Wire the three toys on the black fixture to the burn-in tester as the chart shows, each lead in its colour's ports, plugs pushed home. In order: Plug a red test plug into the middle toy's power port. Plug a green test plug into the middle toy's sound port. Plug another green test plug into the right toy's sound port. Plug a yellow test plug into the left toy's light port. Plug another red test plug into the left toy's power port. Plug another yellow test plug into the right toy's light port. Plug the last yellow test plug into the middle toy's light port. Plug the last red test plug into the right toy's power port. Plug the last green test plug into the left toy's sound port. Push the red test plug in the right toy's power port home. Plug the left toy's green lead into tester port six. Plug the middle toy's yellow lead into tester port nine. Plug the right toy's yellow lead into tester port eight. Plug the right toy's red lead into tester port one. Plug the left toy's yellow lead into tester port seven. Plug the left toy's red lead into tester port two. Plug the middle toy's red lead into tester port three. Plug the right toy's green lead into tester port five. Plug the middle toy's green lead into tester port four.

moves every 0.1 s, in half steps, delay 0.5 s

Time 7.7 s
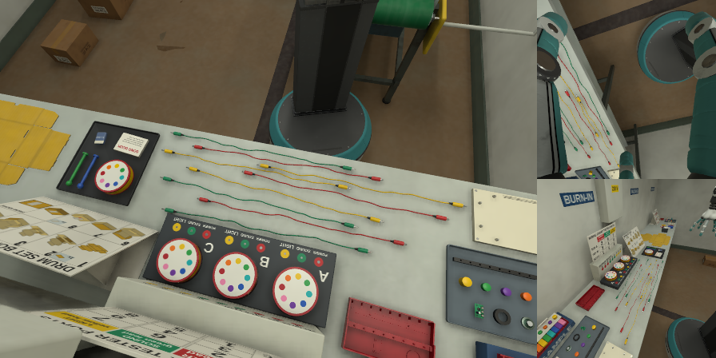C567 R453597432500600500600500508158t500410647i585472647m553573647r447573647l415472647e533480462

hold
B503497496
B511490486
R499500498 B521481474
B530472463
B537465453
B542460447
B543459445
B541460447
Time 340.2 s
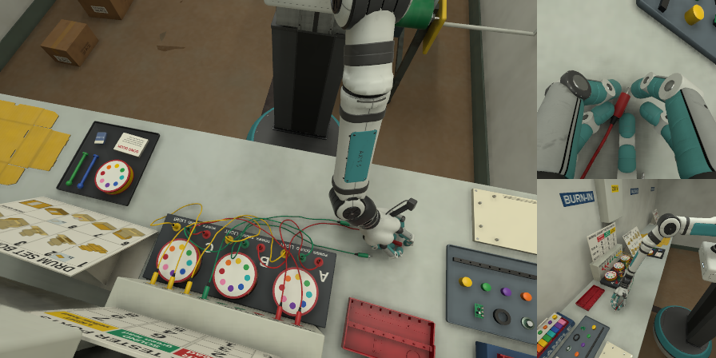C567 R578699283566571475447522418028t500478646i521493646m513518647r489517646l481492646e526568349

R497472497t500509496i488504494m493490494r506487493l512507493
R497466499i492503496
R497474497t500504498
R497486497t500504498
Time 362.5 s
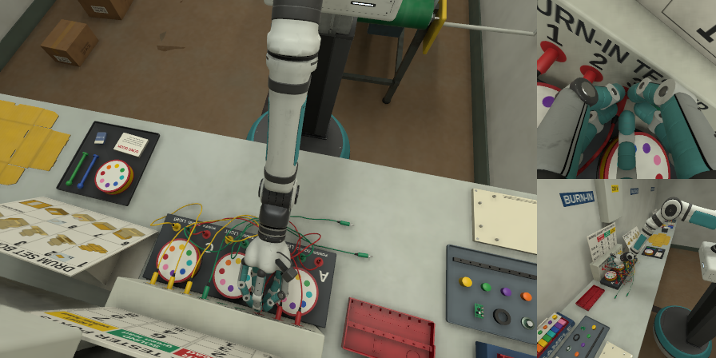C567 R486668246481552416413531538017t500483647i515495646m510513647r490514647l483494647e502553352

R494500485r501483493
hold
Rr501483492l511513492
Rr501482492
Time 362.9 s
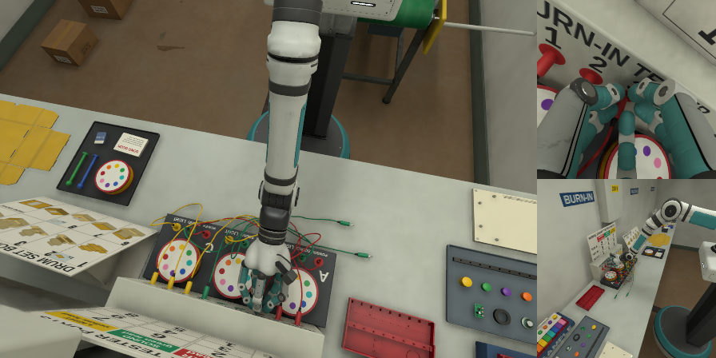C567 R486669245481552417413530539017t500483647i515495646m510513647r490515647l483494647e502553352

hold
Rr502482492
hold
R496504500500500500500t500499500i502499501m501501500r501483492l510513492
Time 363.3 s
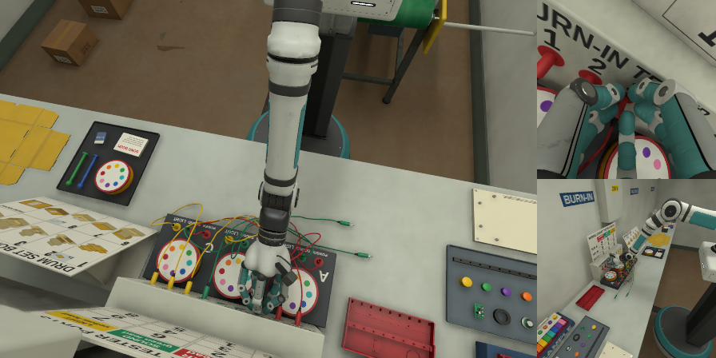C567 R486669244481552417413530539018t500483647i515495646m510513647r490515647l484495647e502554352

R497500499496500502500t500495500i505498500m503504500r498486492l506512492
R498498496490500502500t500492500i508497500m505507500r495490492l501511493
R499496503484500502500t500492500i510497500m505507500r494492492l498510493
R499496509483500505500i511497501r495492493l496509495
R500506517479500506500i507498501r496504501l492498502
R502512521477500507500i502499501r498506504l492495505
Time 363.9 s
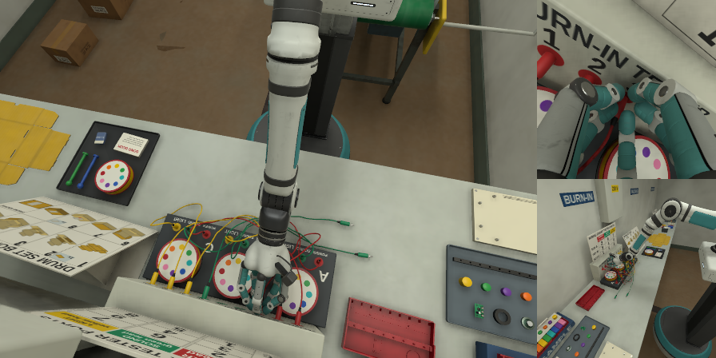C567 R486669244481552417413530539018t500483647i516495647m510513647r490514647l484494647e502553352

R502520516481500506500i499500500r501508504l493495505
R501526508484500504500l497494503
R499528503
R497526497
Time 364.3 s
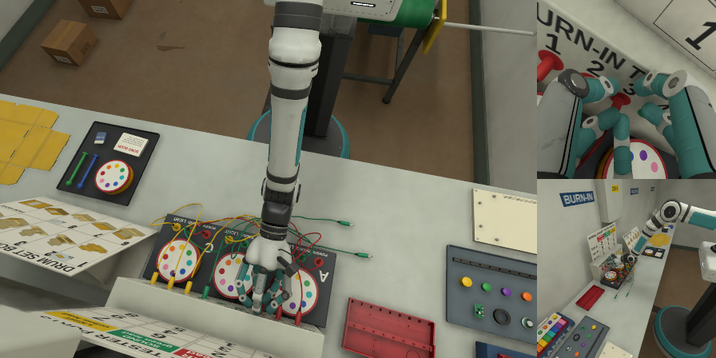C567 R486666246479541411412532535031t500475647i525492646m515520647r484512642l482500641e503554352

R497522493
R497520488r500501501
R497514486
R495508489
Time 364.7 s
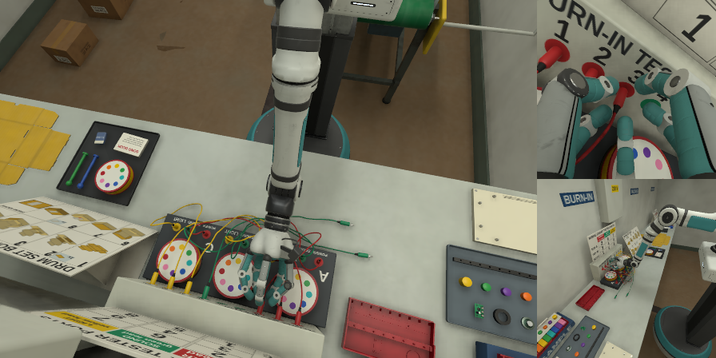C567 R487669249478529407411533531035t500474647i526492647m515521647r484519646l476494646e503561350

hold
hold
hold
Rt500504500i497501500m498497500r503496500l502501501
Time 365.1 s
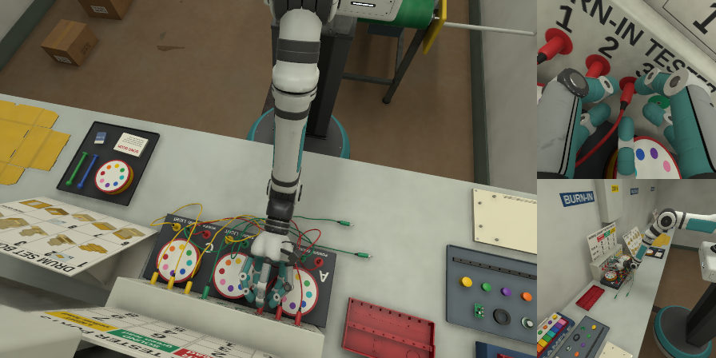C567 R487674248478528407411533531036t500474647i525492646m515521647r484521647l476492646e503566349

Rt500506500i496501500m497496500r504495500l504501501
Ri496501500r504495499
Rt500506499i495501500m497495499r504495499l506502499
Rt500506500i495502500m497495500r504495500l506502500
Rt500505500i495502500m497496500r503496500l505502500
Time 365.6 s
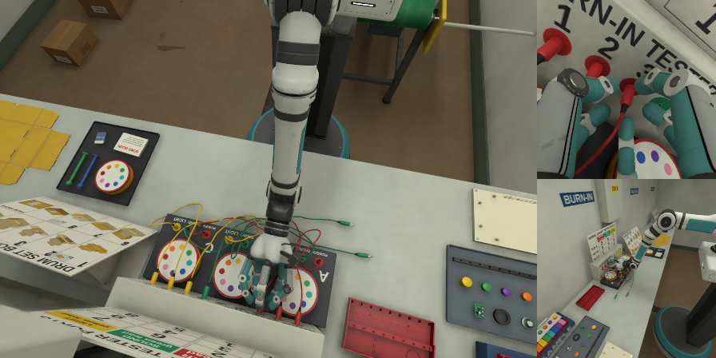C567 R487674247478528407411533531036t500474647i525492646m515521647r484521647l476492646e503567349

Rt500505500i495502500m497496500r503496500l505502500
Rt500506500i495502500m496496500r504495500l506502500
Rt500506500i495502500m496496500l506502500
Rt500500499i495502500m496496500r504495500l506502500
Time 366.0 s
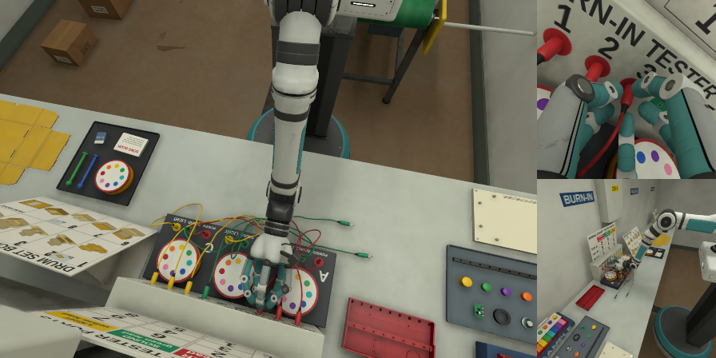C567 R487674247478528407411533531022t500482647i521493647m512516647r489515647l481494647e503567349

Rt500499499i494502500m499499499r501499499l507502499
Rt500501499i498500499m498498499r502497498l503501498
Rt500515493i484505489m489485489r512484488l518506488
Rt500525484i471509475m481473475r520472474l531510473
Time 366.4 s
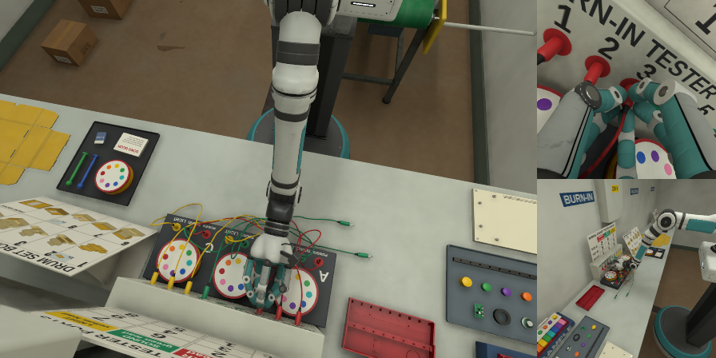C567 R487674247478528407411533531011t500488647i515495647m508511647r492511648l487496647e503567349

Rt500531477i462512464m476467463r525466462l539513462
R497506497i463511466
R497506497m477468464
R497506493i464511467
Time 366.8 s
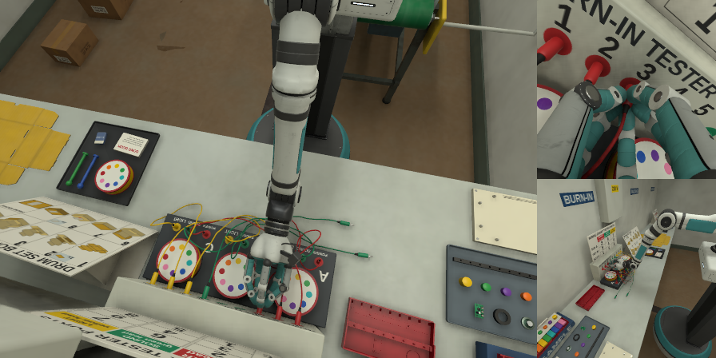C567 R487674247478528406411533531010t500487647i513496648m508511648r493510648l489496648e503567349

R496504491
R495502487
R494500485
R493500483
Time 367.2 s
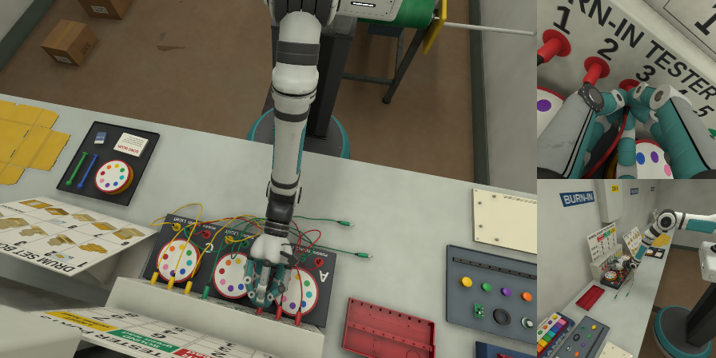C567 R487674247478528406411533531005t500490646i511497646m506509646r494509647l490497647e503567349

R493500483
hold
hold
R495500487t500525480i468510471m480471469r522470467l534511468
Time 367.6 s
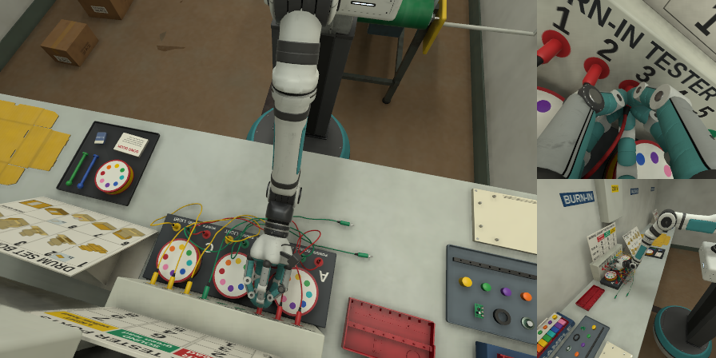C567 R487673246478528407411533531005t500490646i510497646m506509646r494509647l490497647e503567349

R495502489t500510491i484504487m490485486r511484484l517505485
R496502491t500491499i506497499m504504498r497504497l494498498
R497502493t500484501i514495501m509511501r491512500l485495500
R499502498t500483502i516495502m510513502r490514501l484495501
R499502503t500489502i513496503l486495502
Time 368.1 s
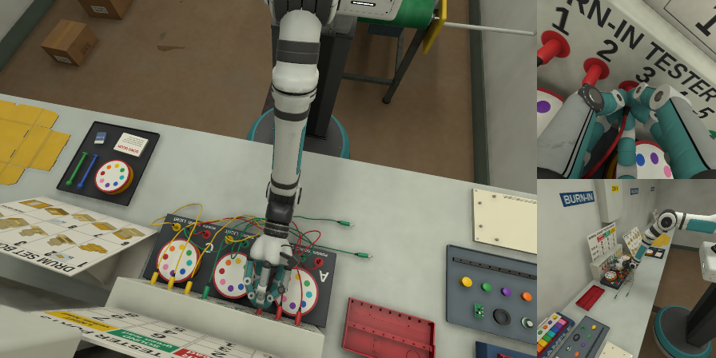C567 R487673246478528407411533531005t500491646i510497645m506509646r494509647l490497647e503567349

R499502509t500497501i505498501m503504501r497504501l495498501
R499502513
R500498515t500501500i499500500
R499490513r501499500
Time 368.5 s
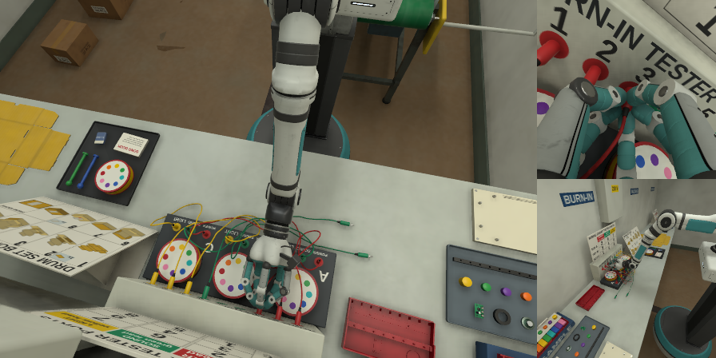C567 R487674246478528407411533531010t500487644i512496644m507511644r492510645l488496645e503567349

R500484511
R500480506l501500500
R499476503
R496472502
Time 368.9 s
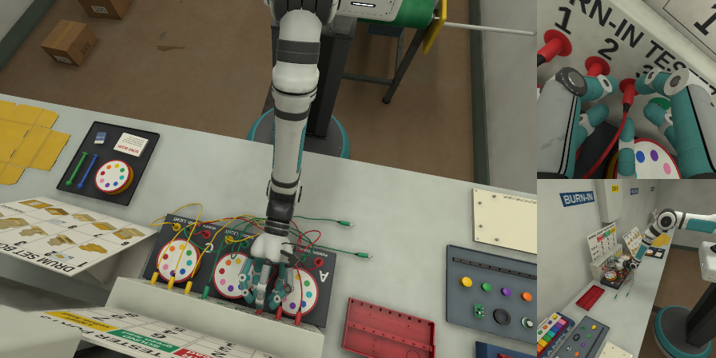C567 R487673247478528407411533531038t500473647i526492647m516522647r484522647l474491646e503566349

R498470505
R501468513500498500500
R506462526503492501500
R513458538506482504500
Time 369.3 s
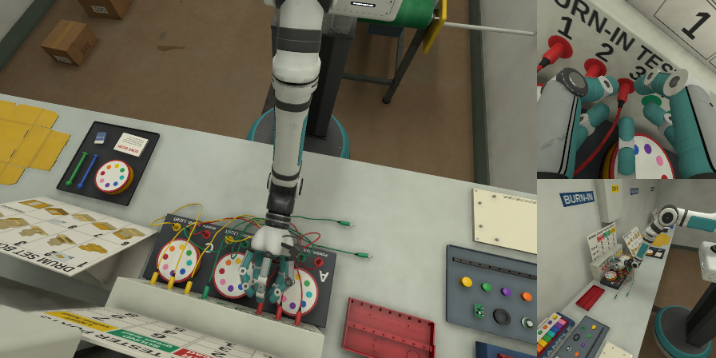C567 R488670250478528406411533531036t500474647i525492647m516522647r485521647l475492646e503560350

R530466546509470505500
R547478552511462506500
R556484553512456508500
R558488552513454510500
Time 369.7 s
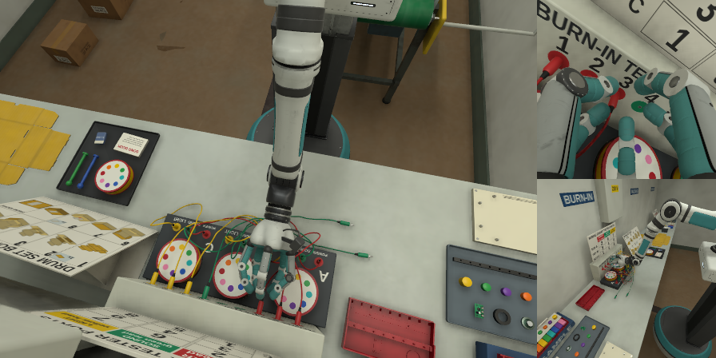C567 R488662253479528406410532530036t500474647i525492646m516522647r485521647l475492646e503553352

R560496551515454509500
R559502549515454509500
R557512546514452507500
R557524544514452507500
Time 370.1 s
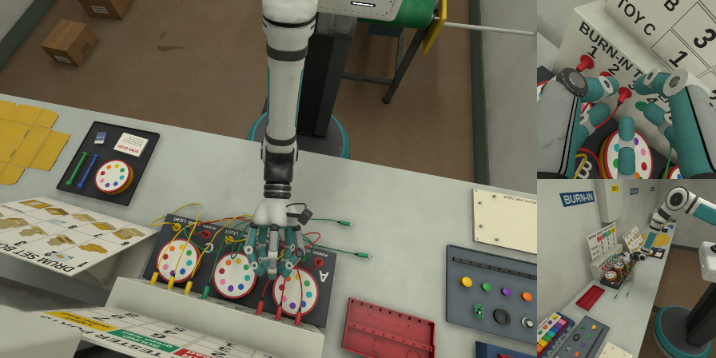C567 R496654263496533406405527514036t500474647i525492646m516521647r485521647l475492646e500539357

R556534542515452509500
R555540540515452509500
R552548537514454507500
R548556534514454507500
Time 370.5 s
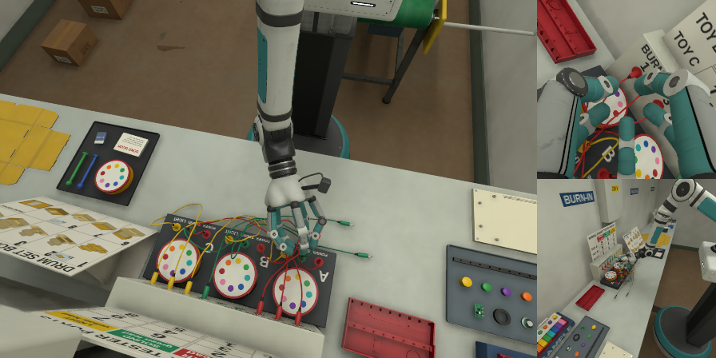C567 R508652274520542412403521487036t500474647i525492646m516521647r485521647l475492646e498531363

R550566532515454509500
R549572530513456510500
R546574529512456508500
R538576525514458507500
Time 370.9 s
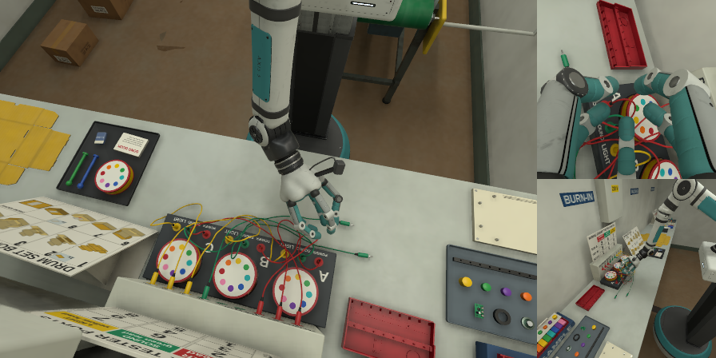C567 R524658286548554431413517453036t500474647i525492647m516521647r485521647l475492646e497530363

R525576518512466508500
R515572509509474505500
R505556502505484502500
R501540497503490503500
